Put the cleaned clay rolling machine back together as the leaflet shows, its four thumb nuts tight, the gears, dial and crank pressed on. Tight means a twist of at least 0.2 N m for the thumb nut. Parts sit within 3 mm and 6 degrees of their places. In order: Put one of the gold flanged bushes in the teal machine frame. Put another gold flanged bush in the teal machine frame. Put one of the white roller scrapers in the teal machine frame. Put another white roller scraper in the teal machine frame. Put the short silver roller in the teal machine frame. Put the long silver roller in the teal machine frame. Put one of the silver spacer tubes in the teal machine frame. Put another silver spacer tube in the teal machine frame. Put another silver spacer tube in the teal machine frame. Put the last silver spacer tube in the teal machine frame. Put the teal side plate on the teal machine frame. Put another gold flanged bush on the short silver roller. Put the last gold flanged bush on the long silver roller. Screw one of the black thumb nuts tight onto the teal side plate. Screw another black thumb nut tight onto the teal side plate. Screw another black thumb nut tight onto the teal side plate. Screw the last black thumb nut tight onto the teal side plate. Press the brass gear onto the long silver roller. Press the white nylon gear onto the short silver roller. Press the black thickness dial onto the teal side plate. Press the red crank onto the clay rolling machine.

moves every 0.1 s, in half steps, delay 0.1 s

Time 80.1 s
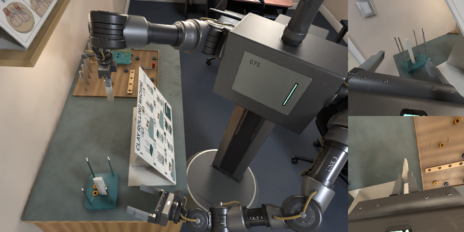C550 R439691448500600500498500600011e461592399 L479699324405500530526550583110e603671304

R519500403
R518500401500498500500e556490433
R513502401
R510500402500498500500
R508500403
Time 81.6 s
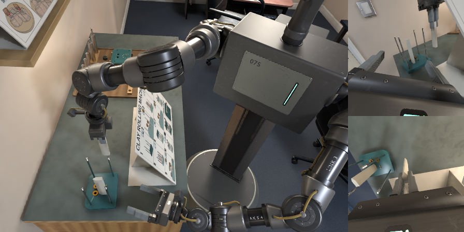C550 R445692372500600500492500600011e498592363 L479699324405500531526550583110e603671305

R509502401
R507502414
R506502426
R504510447
R503518464
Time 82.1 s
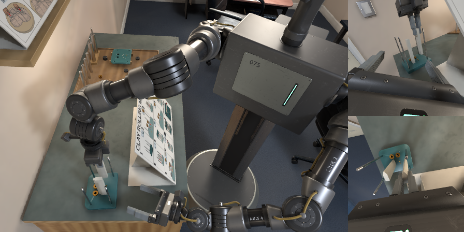C550 R447692349500600500492500600011e502594361 L479699324405500530526550583110e603671304

R502520481
R500514491
hold
hold
R501500503
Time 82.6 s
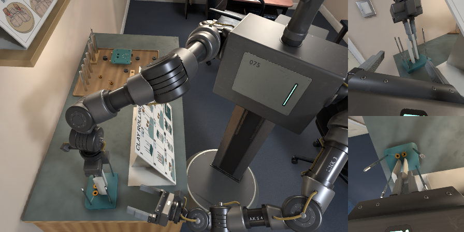C550 R448696344500600500492500600011e501597360 L479699324405500530526550583110e603671304

hold
hold
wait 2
R501500498
R501502498
R500504500
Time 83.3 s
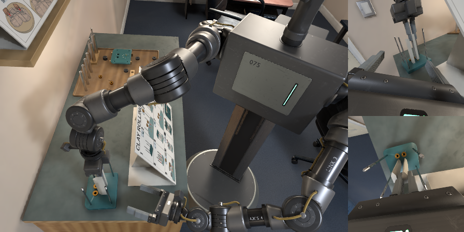C550 R448696344500600500492500600011e501597360 L479699324405500531526550583110e603671304

R499504502
R502504501
R502504501
R500506500
R500508500
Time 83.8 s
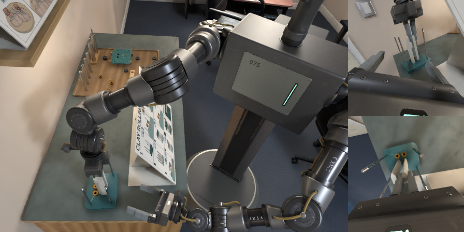C550 R448697344500600500492500600011e501598360 L479699324405500531526550583110e603671304

R500508500
R500506500
R500506500
hold
hold
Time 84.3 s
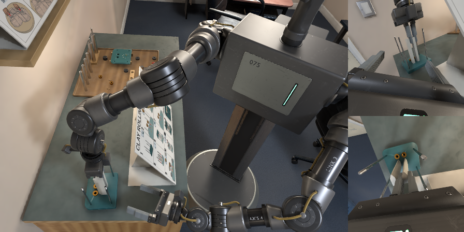C550 R448699344500600500492500600011e500600360 L479699324405500531526550583110e603671304

hold
R500500500500500500514
R500500500500500500508
R500498500
hold
R500488500
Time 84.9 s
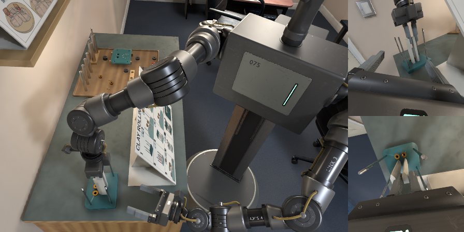C550 R448699344500600500492500600019e501600360 L479699324405500531526550583110e603671304

R500476500
R501456503
R501442512
R498448539
R495468570e505466509
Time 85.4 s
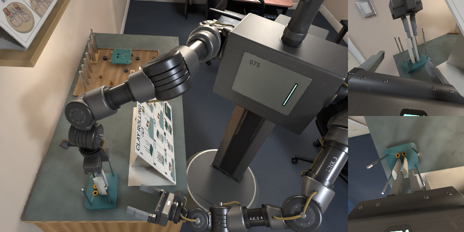C550 R448691345500600500492500600019e502594361 L479699324405500531526550583110e603671304

R493488591
R490498596502502501500
R491502599502506501500
R494502598501508503504
R494502598501510503500
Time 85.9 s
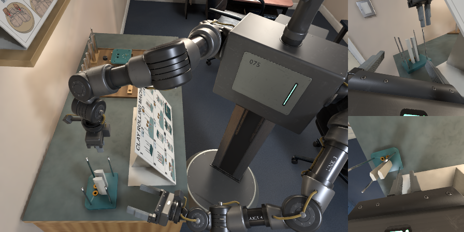C550 R446687366499600500494500600019e501589363 L479699324405500531526550583110e603671304

R494502598501514503500
R490504596501514503500e466494522
R490506598501514503500
R491504599501516503500
R491502599501516503500
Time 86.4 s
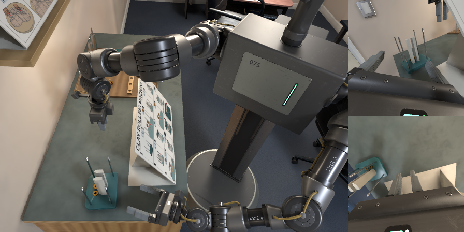C550 R444688391497600500505500600023e494588367 L479699324405500531526550583110e603671304

R492500597501516503500
R492500597501514503500
R490502596501514503500
R488502597501516503500
R486502597502516505500e445498555
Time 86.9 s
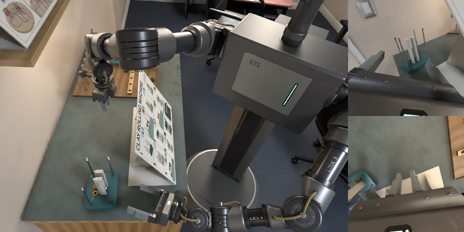C550 R441688416495600501518500598023e481588377 L479699324405500531526550583110e603671304

R485500598502514505500
R484500596503514503500
R481498597501514503500
R479498593501514503500
R476496594503514503500
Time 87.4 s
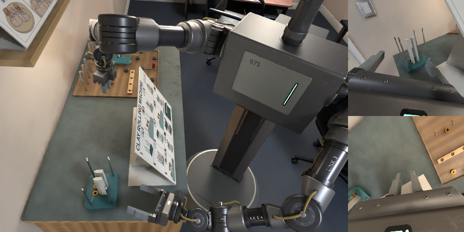C550 R437689441492600503531500595023e467588392 L479699324405500531526550583110e603671305

R476496594503514503500
R477494597503514503500
R478496595502514505500
R478496595502514505500
R478498595503514503500
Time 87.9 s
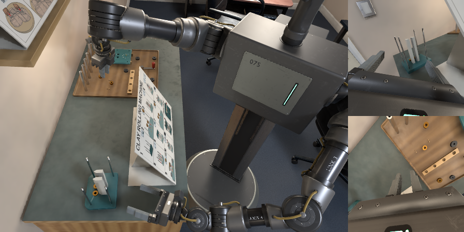C550 R431688466489599506543500590023e456589411 L479699324405500531526550583110e603671305

R478498595501514503500
R475496596501514503500
R476496594502514505500
R471496595502514505500
R469496591503512503500
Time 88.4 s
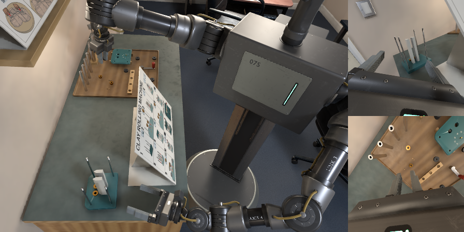C550 R424687490487599508554500584023e450591432 L479699324405500531526550583110e603671305

R463496589501510503500
R458496586501510503500
R452496584501508503500
R447496581503506503500
R441494579503506503500
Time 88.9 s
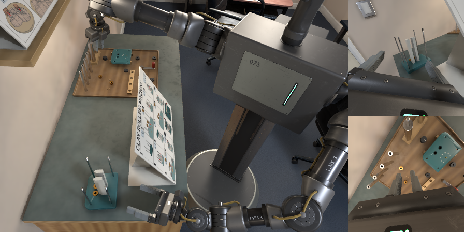C550 R414686513487599510561500579023e449595455 L479699324405500531526550583110e603671305

R440494576501506503500
R448496569
R455496563501504503500
R467496545
R480498526
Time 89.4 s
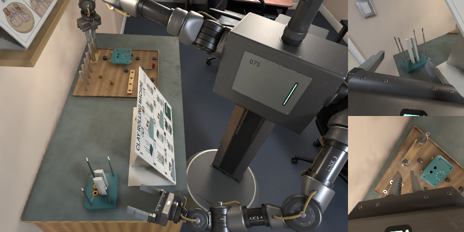C550 R400685532486598512565500576023e455602481 L479699324405500531526550582110e603671305

R489498510
hold
hold
hold
R500504500
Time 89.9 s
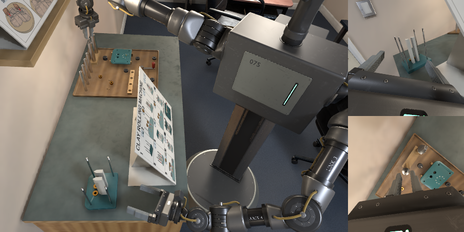C550 R397685535485598512565500576023e457606488 L479699324405500530526550583110e603671305

R501508498
R499518497
R499524497
R501530498
R501530498
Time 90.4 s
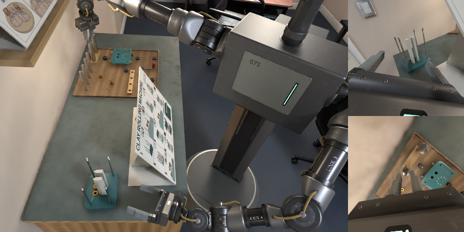C550 R397688535485598512565500576023e457608487 L479699324405500530526550583110e603671305

R501522498
R500514500
R500506500
R502502501
hold
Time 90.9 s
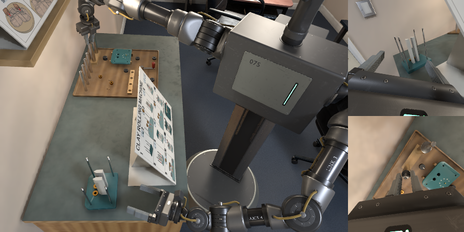C550 R397694535485598512565500576023e457610487 L479699324405500530526550583110e603671305

hold
hold
R500500500500500500477
hold
hold
hold
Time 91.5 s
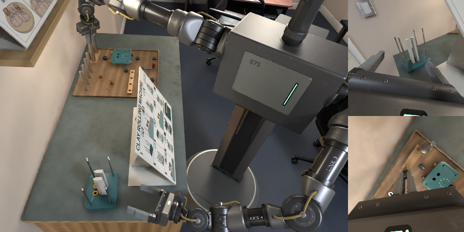C550 R397693535485598512565500576007e457610487 L479699324405500531526550583110e603671305

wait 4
R500496500
R500490500
R500476500
R501464498
R507452494
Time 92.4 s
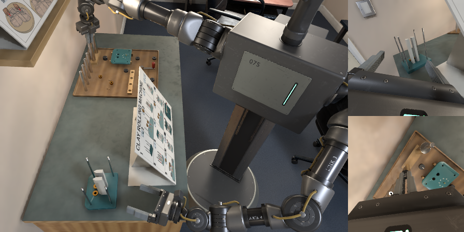C550 R397692535486598512565500576007e457609487 L479699324405500531526550582110e603671305

R516448488
R535460470500496500500
R556480452501494498500
R563492440503492499500
R560496437501492498500
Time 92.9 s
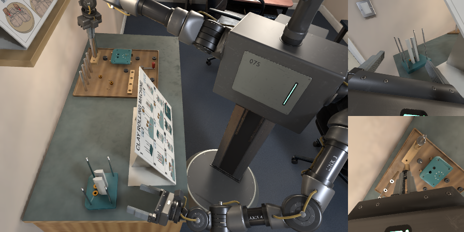C550 R404683530485598512563501577007e453599475 L479699324405500530526550582110e603671305

R552500431499490497500
R545502428499490497500
R536502422500490500500
R528500416500490500500
R523500414500490500500
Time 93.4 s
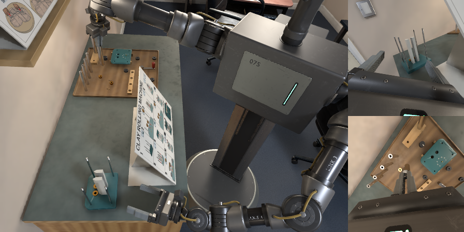C550 R416683512484598511557500582007e449594451 L479699324405500531526550582110e603671305

R519500417499492497500
R521502417499492497500
R520502419500490500500
R519500417500490500500
R518500414500490500500
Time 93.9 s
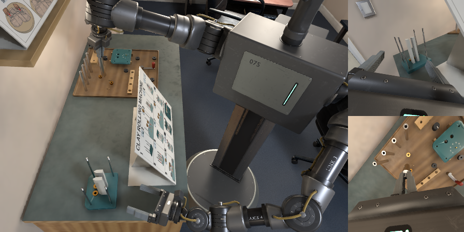C550 R422684490483598510550500587007e450592430 L479699324405500530526550583110e603671305

R518500414500490500500
R517500416500490500500e524490430
R517500418498490499500
R517500418498490499500
R515502417500490500500
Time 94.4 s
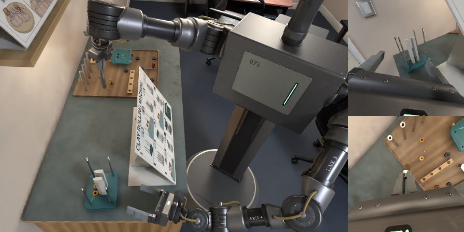C550 R426684469482598508542500591007e456590411 L479699324405500530526550583110e603671305

R511502415500490500500
R508500412500490500500
R507500414500490500500
R507500414500490500500
R506500413500490500500
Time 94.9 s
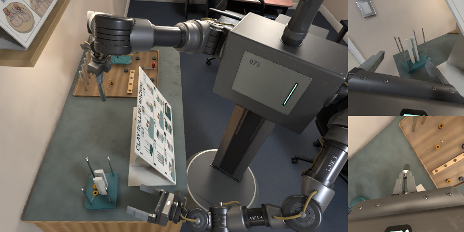C550 R429685447482598507534500594007e466591392 L479699324405500530526550583110e603671305

R506498413498490499500
R505498415498490499500
R505498415500490500500
R506498413500488500500
R505498415500488500500e549498458
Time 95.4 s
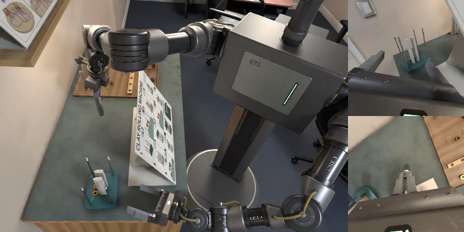C550 R430685424482598505525500597007e478592378 L479699324405500530526550583110e603671305

R503500414500488500500
R498498414499488502500
R498500414499488502500
R496500415500488500500
R494500414500486500500
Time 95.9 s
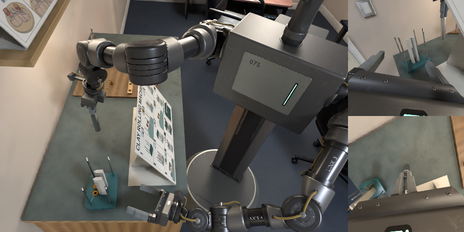C550 R430685402481598503514500599007e490593368 L479699324405500530526550583110e603671304

R492498414500486500500
R490498415499486502500
R490500415497486501500
R488500414498484499500e509502495
R487500416500484500500
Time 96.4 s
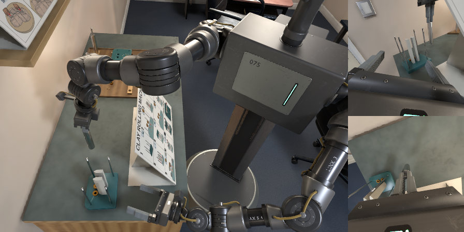C550 R428686380481598500502500600007e497595363 L479699324405500530526550583110e603671304

R487500416500486500500
R492502414499488502500
R498502414499490502500
R504502417
R507500415
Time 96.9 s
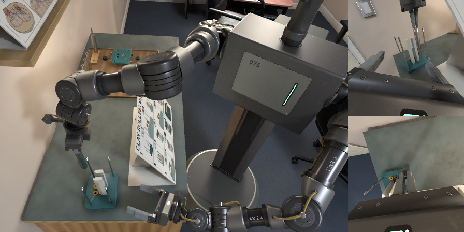C550 R426686358481598499491500600007e498597362 L479699324405500530526550583110e603671304

R508502416
R515502421498498499500
R528502440
R542500464
R546500485
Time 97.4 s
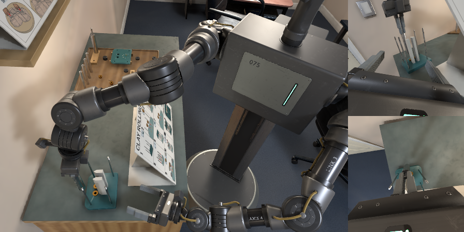C550 R429687338481598498489500599007e499600361 L479699324405500530526550583110e603671304

R542498499
R529498504
R516498503
R506500501
hold
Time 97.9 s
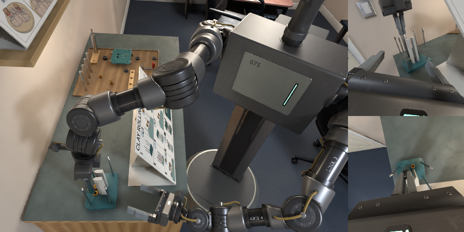C550 R438688336481598498489500599007e507599357 L479699324405500531526550583110e603671304

hold
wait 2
R504500502
R506502501
R508502501
R506502501
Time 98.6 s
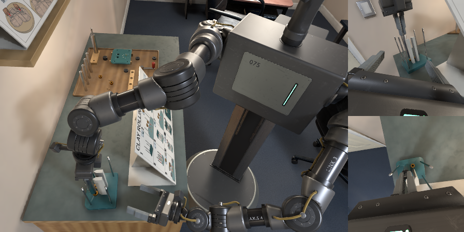C550 R439688336481598498489500599007e508599357 L479699324405500531526550583110e603671304

R504502500
R503502499
R502502501
R502502501
R502502501
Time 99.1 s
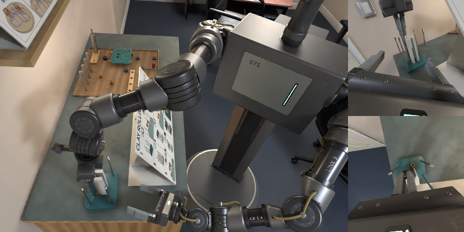C550 R440689336481598498489500599007e509600356 L479699324405500530526550583110e603671304

R502504501
R502506501
R500506500
R500506500
R500506500
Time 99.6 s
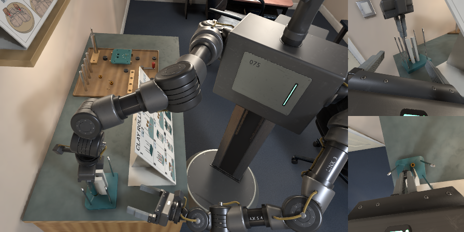C550 R440691336481598498489500599007e509601356 L479699324405500530526550583110e603671304

R502506501
R502506501
hold
hold
hold
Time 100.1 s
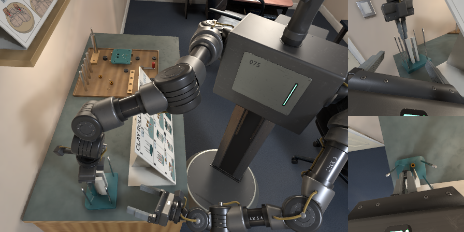C550 R440693336481598498489500599007e509602356 L479699324405500530526550583110e603671304

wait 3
R500496500
hold
hold
R502498501
R502500501500500500514
R502498501500500500513
R500496500
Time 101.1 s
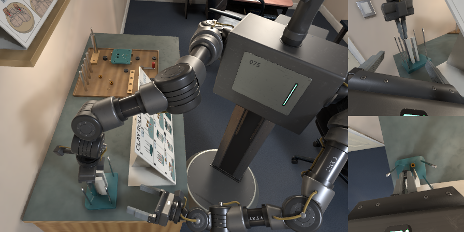C550 R440692336481598498489500599009e509602356 L479699324405500531526550583110e603671304

R500496500
R500496500
R502490501
R501478503
R500458509501498498500
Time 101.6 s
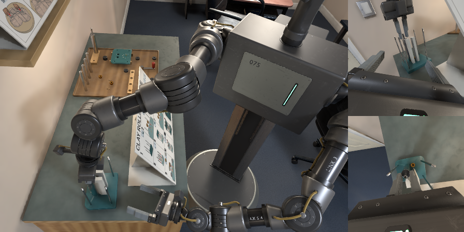C550 R440691336481598498489500599020e509601356 L479699324405500530526550583110e603671304

R500444520502494496500
R497456551501486494500e492462514
R497480582502476490500
R496498599502472490500
R494502602505470489500
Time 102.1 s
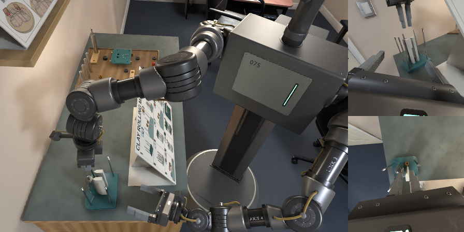C550 R440682346485599497479500598020e508593358 L479699324405500531526550583110e603671304

R497502601504470491500
R500502600504472491500
R503504602506474492500
R502504604507474494500e464498517
R503506602505474493500
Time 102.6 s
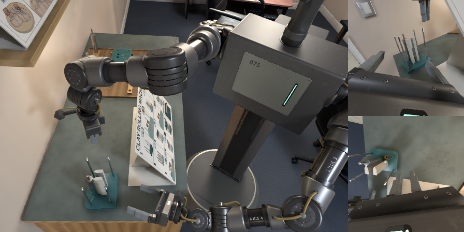C550 R439682372494600498455499589020e500593362 L479699324405500531526550583110e603671304

R504506605505474493505e458496525
R505508603507474494500
R503506602507474494500
R506506601505474493497e454506530
R506506601505474493500
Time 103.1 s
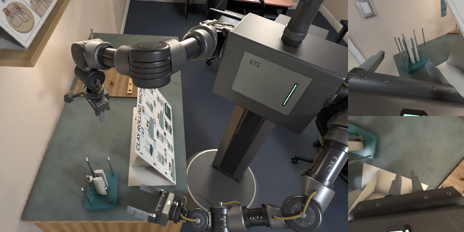C550 R440684399499600501436498577025e490593368 L479699324405500531526550583110e603671304

R504506600505474493500
R503506602506474496508e451508537
R503506602506474496500e450490548
R499504602506472496500
R496504603507470494500
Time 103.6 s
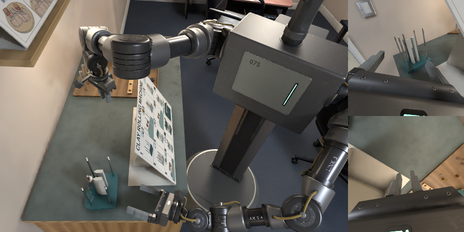C550 R441685425502600506420498560023e477594378 L479699324405500531526550583110e603671304

R493504606509470495500e454516550
R488504602510470498500
R484500600509468500500
R480498600509466500500
R479500602510466498500
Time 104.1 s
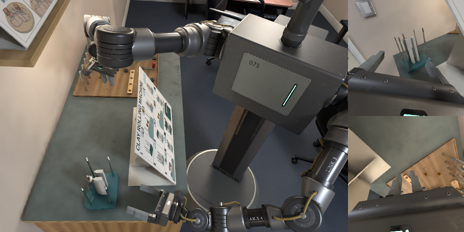C550 R438686451503599513407498535023e464598391 L479699324405500530526550583110e603671304

R475502602512466499500
R473500602511466500500
R472500599511466500500
R474498600511466500500
R474498600511466500500
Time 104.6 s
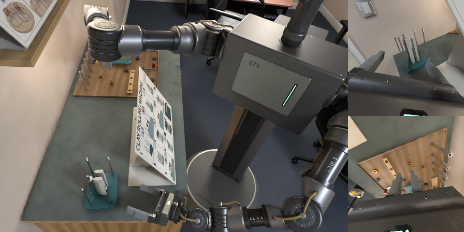C550 R431687477498597522400497505023e454604407 L479699324405500530526550583110e603671304

R474498600510466502500
R475498601511466500500
R474498600511466500500
R470500598508468501500
R468498597508470501500e486506586
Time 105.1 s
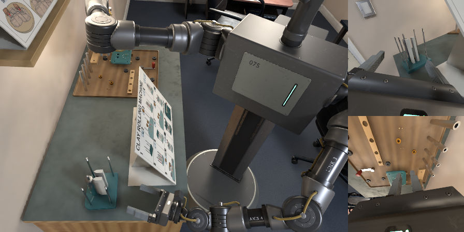C550 R424686503491595529403498475023e448609425 L479699324405500531526550583110e603671304

R463496595508472501500
R458494591507474503500
R454494589505478502500
R451490586505480504500
R449488587505482504500
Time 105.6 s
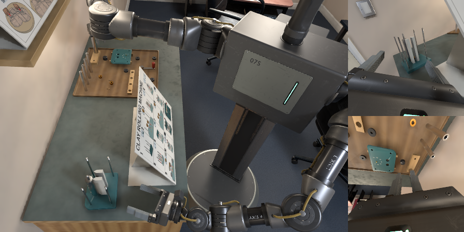C550 R414685527483593532412500452023e446611448 L479699324405500531526550583110e603671305

R450488585505482504500
R453488578503484503500
R459490567503486503500
R470492548503490503500
R481494529501494503500
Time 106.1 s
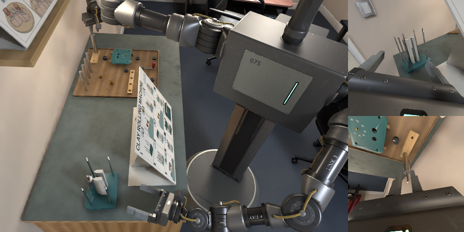C550 R402683548476592532421500439023e451612474 L479699324405500531526550582110e603671305

R489496510
hold
R498498499
hold
hold
